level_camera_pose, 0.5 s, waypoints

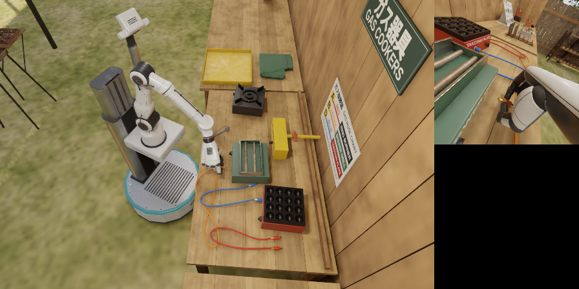R -5 1354 849, 27 96 -1, -6 0 -100, 3, tips 28 48 155, 27 79 157, 9 65 88, -14 61 79, -31 60 72. Base. Camera 2212, -2 80 60, 100 2 0
R499839462527596499494500400003t500500500i500500500m500500500r500500500l500500500 B500500500

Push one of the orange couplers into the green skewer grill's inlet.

R501839463511599499493500400000t500508497i501491494r499501499
